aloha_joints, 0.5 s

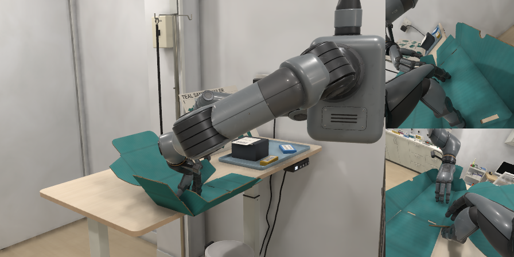R joints 25 47 -23 94 91 -81 -36, 517 -197 957, -31 13 -94, 36 93 1, 27, tips 17 23 123, 25 66 125, 6 68 124, -14 67 121. L joints 55 44 -76 103 79 -40 -42, 505 -16 904, 20 -3 -98, 18 98 1, 96, tips 17 13 122, 29 -102 125, 6 -107 125, -18 -107 121. Torso joints 765. Base. Camera 13 1154 1392, 36 -91 -21, -93 -36 -3
[0.955, 0.772, -1.334, 1.791, 1.371, -0.706, -0.730, 1.00, 0.017, 0.013, 0.122, 0.029, -0.102, 0.125, 0.006, -0.107, 0.125, -0.018, -0.107, 0.121, 0.442, 0.813, -0.405, 1.641, 1.580, -1.415, -0.627, 0.28, 0.017, 0.023, 0.123, 0.025, 0.066, 0.125, 0.006, 0.068, 0.124, -0.014, 0.067, 0.121, 0.765, 0.000, 0.000, 0.000]

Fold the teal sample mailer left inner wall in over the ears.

[0.960, 0.761, -1.355, 1.775, 1.340, -0.721, -0.712, 0.90, 0.017, 0.013, 0.122, 0.028, -0.090, 0.127, 0.006, -0.107, 0.124, -0.018, -0.107, 0.121, 0.458, 0.798, -0.418, 1.632, 1.570, -1.411, -0.617, 0.12, 0.017, 0.030, 0.124, 0.024, 0.055, 0.125, 0.006, 0.060, 0.124, -0.013, 0.056, 0.121, 0.764, 0.000, 0.000, 0.001]
